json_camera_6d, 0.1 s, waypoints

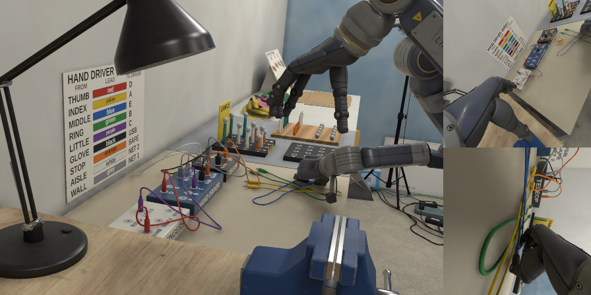R 282 109 1468, 27 39 88, -92 -16 35, 5, tips 17 32 106, 18 62 107, 6 43 75, -10 40 66, -21 39 59. L 149 -49 780, -11 96 26, 69 26 -67, 96, tips 15 12 123, 21 -106 124, 4 -106 125, -13 -107 122, -28 -104 102. Base. Camera 500, 6 -96 -28
{"right": {"position": [0.282, 0.109, 1.468], "rotation": [-0.279, 0.907, -0.315, -0.922, -0.163, 0.350], "gripper": 0.005, "thumb": [0.017, 0.032, 0.106], "index": [0.018, 0.062, 0.107], "middle": [0.006, 0.043, 0.075], "ring": [-0.010, 0.040, 0.066], "little": [-0.021, 0.039, 0.059]}, "left": {"position": [0.149, -0.049, 0.780], "rotation": [0.711, -0.104, 0.695, 0.694, 0.260, -0.671], "gripper": 0.096, "thumb": [0.015, 0.012, 0.123], "index": [0.021, -0.106, 0.124], "middle": [0.004, -0.106, 0.125], "ring": [-0.013, -0.107, 0.122], "little": [-0.028, -0.104, 0.102]}, "base": [0.000, 0.000, 0.000]}

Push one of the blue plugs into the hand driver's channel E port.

{"right": {"position": [0.282, 0.110, 1.468], "rotation": [-0.279, 0.907, -0.315, -0.923, -0.162, 0.350], "gripper": 0.000, "thumb": [0.017, 0.036, 0.107], "index": [0.018, 0.057, 0.108], "middle": [0.006, 0.043, 0.075], "ring": [-0.010, 0.040, 0.065], "little": [-0.021, 0.039, 0.059]}, "left": {"position": [0.149, -0.049, 0.780], "rotation": [0.704, -0.108, 0.702, 0.702, 0.256, -0.665], "gripper": 0.096, "thumb": [0.015, 0.012, 0.123], "index": [0.021, -0.106, 0.124], "middle": [0.004, -0.106, 0.125], "ring": [-0.013, -0.107, 0.122], "little": [-0.028, -0.104, 0.102]}, "base": [0.000, 0.000, 0.000]}
